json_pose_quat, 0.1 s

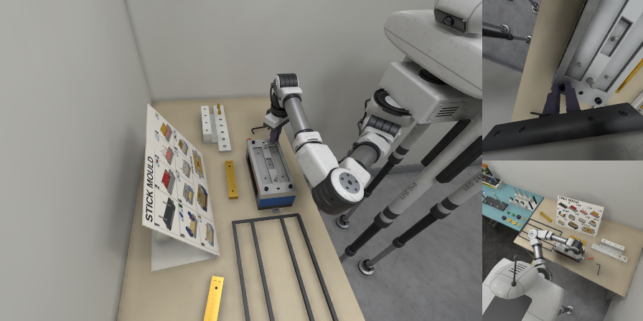R 543 -121 971, 0 0 -100, 81 59 0, 11. Base. Camera 813 497 1564, -16 -65 -74, -98 18 5
{"arm": {"position": [0.543, -0.121, 0.971], "rotation": [0.002, -0.454, -0.891, -0.001], "gripper": 0.011}, "base": [0.000, 0.000, 0.000]}

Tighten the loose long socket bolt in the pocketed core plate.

{"arm": {"position": [0.545, -0.123, 0.972], "rotation": [-0.004, -0.541, -0.841, 0.000], "gripper": 0.021}}
